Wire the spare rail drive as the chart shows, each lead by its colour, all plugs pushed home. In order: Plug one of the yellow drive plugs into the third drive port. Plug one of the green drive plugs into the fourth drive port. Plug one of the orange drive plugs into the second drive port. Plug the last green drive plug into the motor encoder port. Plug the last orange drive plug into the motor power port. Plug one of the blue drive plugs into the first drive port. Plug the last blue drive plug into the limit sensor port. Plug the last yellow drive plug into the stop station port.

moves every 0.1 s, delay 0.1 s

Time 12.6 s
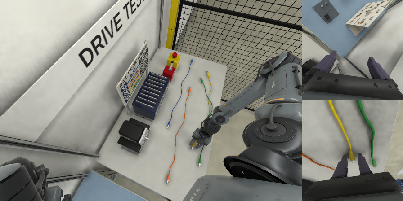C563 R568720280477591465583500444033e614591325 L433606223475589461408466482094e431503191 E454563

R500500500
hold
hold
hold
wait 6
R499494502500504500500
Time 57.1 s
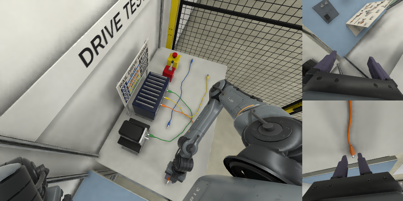C563 R525715235480591463587500451032e580626323 L433606223475589461408466482094e431503191 E454563

R500510500
R500507500500500500468
R500504499
hold
hold
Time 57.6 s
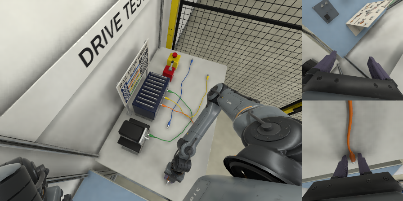C563 R525721234480591463587500451025e579628321 L433606223475589461408466482094e431503191 E454563

R500500501
hold
hold
R500500500
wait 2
R499495502500505500500
R497488505500511500500e509494503
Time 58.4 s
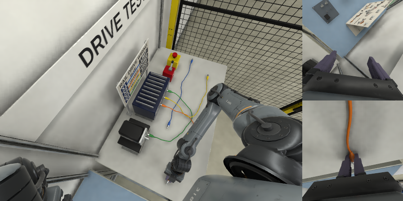C563 R525721234480591463587500451014e579628321 L433606223475589461408466482094e431503191 E454563

R493480511500519500500e515490504
R488475518500525501500e522488503
R485475524500529501500e522488503
R483478530500531500500
R480481534500531500500
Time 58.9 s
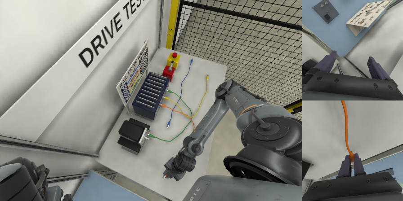C563 R520710242467591474562500421014e588623322 L434606223475589461408466482094e431503191 E454563

R480484535500531501500
R481490536500530501500
R480495537500530500500
R478502534500531500500e493508497
R477508528500530500500e487514494
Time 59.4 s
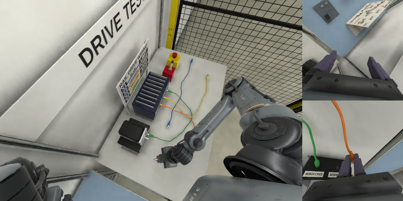C563 R509703262458590496507499400014e593620322 L434606223475589461408466482094e431503191 E454563

R476513522501527500500
R476514517501522500500
R482510510500513500500
R489504506500506500500
R495501503
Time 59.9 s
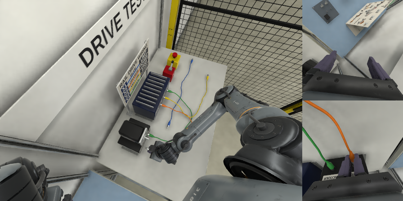C563 R497709273460590516462499407014e586629318 L433606223475589461408466482094e431503191 E454563

hold
R499500500500500500500
R500500500
hold
R498499501
R496499502
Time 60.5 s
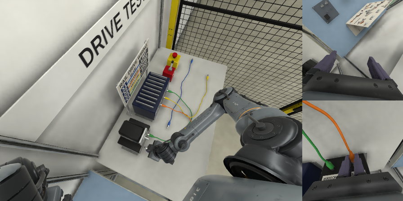C563 R496709274461591517460500408014e586630317 L433606223475589461408466482094e431503191 E454563

R495500502
R495500502
R495500502
R495500502
R495500502
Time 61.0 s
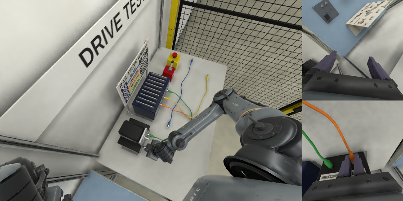C563 R493709275461591516461500408014e585631316 L433606223475589461408466482094e431503191 E454563

R494499503
R493499503
R492499503
R491499503
R490500504
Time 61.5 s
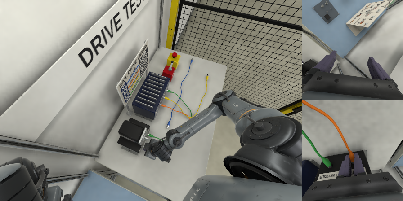C563 R491709276462591516461500408014e584633314 L434606223475589461408466482094e431503191 E454563

R489500505
R489500505
R488500505
R486499506
R497499501500500501500
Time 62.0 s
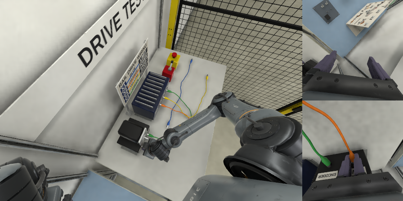C563 R490709277462591516461500408014e584634313 L434606223476589461407467482094e430502191 E454563

hold
hold
hold
hold
hold
R499499501501500502500
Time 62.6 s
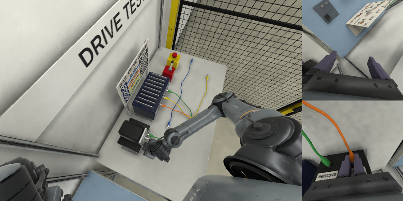C563 R490709276462591516461500408014e584634313 L434606223475589461408466482094e431503191 E454563

R502499499
hold
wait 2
R502499499500500500518
R501498500
hold
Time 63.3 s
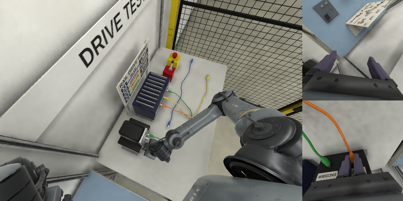C563 R490710276461591517461500408014e584633314 L433606223475589461408466482094e431503191 E454563

R500499500
R499500501
hold
R503495499
R509490497
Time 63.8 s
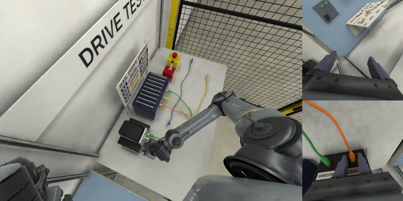C563 R490709277461591517461500408032e584633314 L433606223475589461408466482094e431503191 E454563

R517485496500496500500
R524483496500491500500
R529489502500482500500
R531496509500475500500
R530500517500471500500
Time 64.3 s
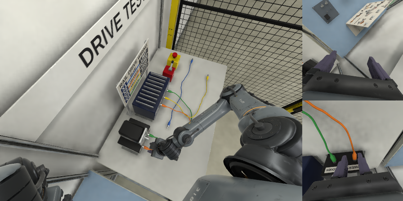C563 R500702275459590511475500403032e593624319 L433606223475589461408466482094e431503191 E454563

R527502523500469500500
R523502530500469500500
R521502535499469499500
R520502538499469499500
R520502539500469500500
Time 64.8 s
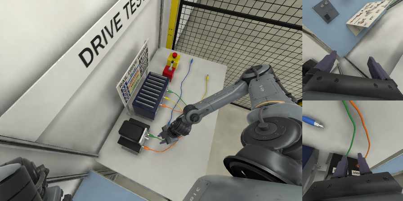C563 R515703289460591486533500406032e604603327 L434606223475589461408466482094e431503191 E454563

R521502538500470500500
R521501538500470500500e493488508
R521501538500470500500
R519501536500472500500
R515502526500478499500
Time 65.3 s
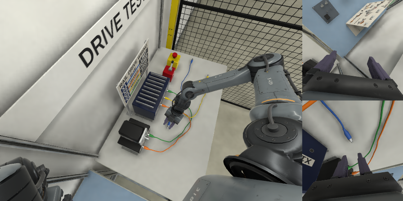C563 R527703311474590466580501440032e604595331 L433606223475589461408466482094e431503191 E454563

R509501517500486499500
R505501508500493500500
hold
hold
hold
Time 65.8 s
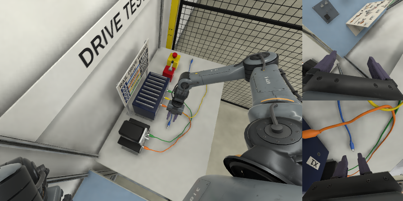C563 R532704319483590461592500461032e600595332 L433606223475589461408466482094e431503191 E454563

R499508498
R498516496
R497524493500499499500
R497529493
R497526494
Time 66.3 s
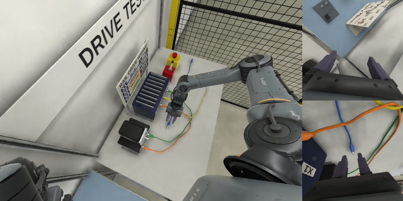C563 R531710317484591461592500461032e597599332 L434606223475589461408466482094e431503191 E454563

R499519497
R500513499
R501509499501500500468
R500505500
R500502501
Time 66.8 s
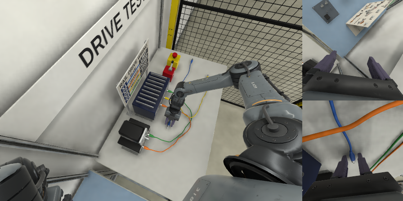C563 R530721316484591461592500461032e594605331 L433606223475589461408466482094e431503191 E454563

hold
hold
hold
hold
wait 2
R499495498500502500500
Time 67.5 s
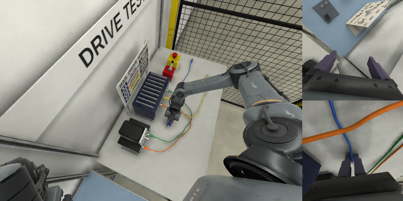C563 R530721316484591461592500461015e593605331 L433606223475589461408466482094e431503191 E454563

R497489494500504500500
R495483487500506500500
R491479479499509500500
R487480469499511500500
R483483460500511500500
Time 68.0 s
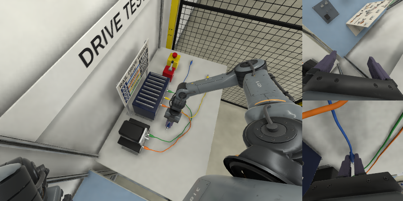C563 R528714310481591463588499452015e598602331 L433606223475589461408466482094e431503191 E454563

R481486454500511500500
R481487452500511501500
R482488452500511501500e494510498
R483488456499512500500
R488490473499515500500
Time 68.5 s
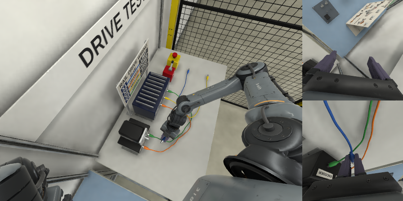C563 R518706285473591468576500435015e598605329 L434606223475589461408466482094e431503191 E454563

R496493495500518500500
R507496523500522500500
R514499544500526501500
R519500556500528501500
R519501558500529500500
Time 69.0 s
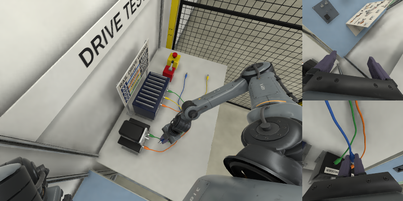C563 R518703288463591480545499411015e605602327 L433606223475589461408466482094e431503191 E454563

R518501558500529500500
R517502557500529500500
R511505551500529500500
R501509543501528500500
R489513530501524500500
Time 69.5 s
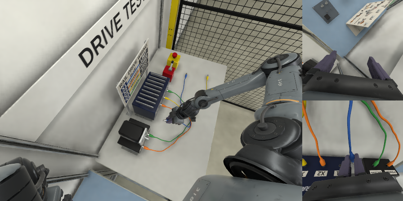C563 R527704319458591503490499401015e614591325 L434606223475589461408466482094e431503191 E454563

R482514519500519500500
R483509510500512500500
R489503505
R496501502500501499500
hold
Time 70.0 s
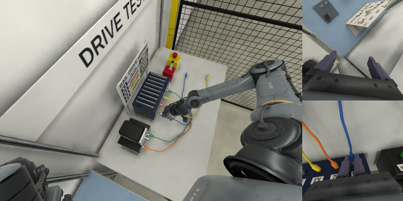C563 R520709330460590516461499408015e608599326 L433606223475589461408466482094e431503191 E454563

R499500500500500500500
hold
hold
R498500501501500500500
R496499502
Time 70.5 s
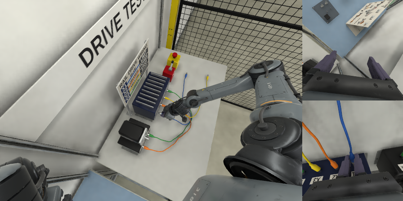C563 R520709330461591516460499408015e608599326 L433606223475589461408466482094e431503191 E454563

R495499502501500500500
R495500503e494501503
R494500502
R494499502
R494499502
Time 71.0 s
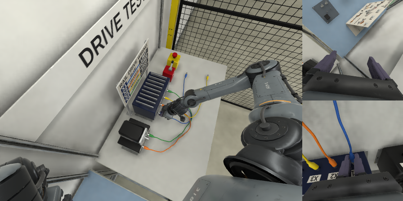C563 R517709331461591517460501408015e606600327 L433606223475589461408466482094e431503191 E454563

R493500503
R492500503
R492499504
R490499504
R489500505
